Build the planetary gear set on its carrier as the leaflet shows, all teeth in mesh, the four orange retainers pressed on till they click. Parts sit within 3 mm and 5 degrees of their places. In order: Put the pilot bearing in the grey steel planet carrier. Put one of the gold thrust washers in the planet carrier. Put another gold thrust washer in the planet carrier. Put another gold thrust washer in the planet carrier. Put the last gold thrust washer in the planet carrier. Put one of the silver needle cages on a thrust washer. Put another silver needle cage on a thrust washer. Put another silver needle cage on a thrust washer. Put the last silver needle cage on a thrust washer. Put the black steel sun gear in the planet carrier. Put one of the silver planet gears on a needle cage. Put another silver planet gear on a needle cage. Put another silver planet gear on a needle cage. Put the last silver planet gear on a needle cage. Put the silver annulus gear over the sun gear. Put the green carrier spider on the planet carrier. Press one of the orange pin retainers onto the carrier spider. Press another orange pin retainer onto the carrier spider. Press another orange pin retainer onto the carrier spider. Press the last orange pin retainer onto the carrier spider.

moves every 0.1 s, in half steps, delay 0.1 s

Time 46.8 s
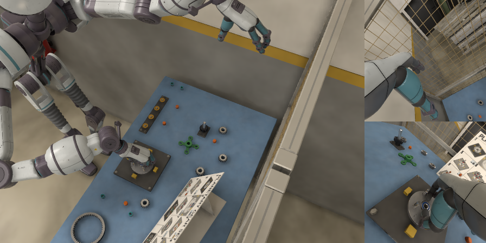C557 R449853423499600500597501476015t524533633i526581636m509556579e315805388 L546694453515598510410509543119t521514652i530370654m506370654e465717530

R500486500t500505500i500495500m500498514
R500488500t500509500
R502488500t500510500i501495500e500488494
R500492500i501495500
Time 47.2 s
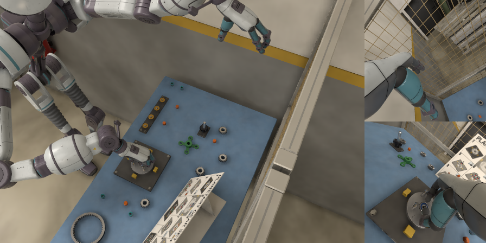C557 R449850423500600500597500476006t524539633i526577636m509554593e315804388 L546694453515598510410509543119t521514652i530370654m506370654e465717530

R500494500t500497499i500497499m500500499
Rt500495500i500499500m500501500
R500502500t500499500i500499500
R500506500t500505500
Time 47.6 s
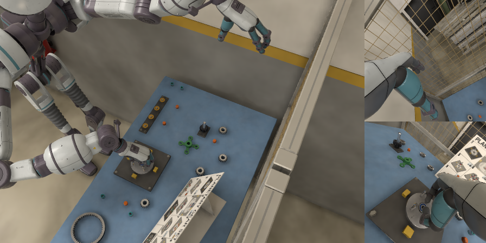C557 R449849423499600500597500476004t524539633i527573635m509554593e315803387 L546694453515598510410509543119t521514652i530370654m506370654e465717530

R500508500t501504499i501497499m500500499
R500510500t500501500i500499500m500499500
R500512500
R500512500t500504499i500497499m500500499
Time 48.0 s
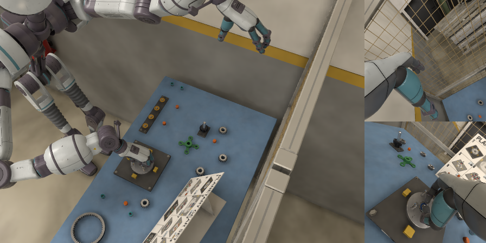C557 R449851423499600500597501476000t524543633i527572635m509554593e315803388 L546694453515598510410509543119t521514652i530370654m506370654e465717530

R500510500500500498500t500501500i500501500m500501500
R500510500t500501500i500501500
Rm500500501
hold
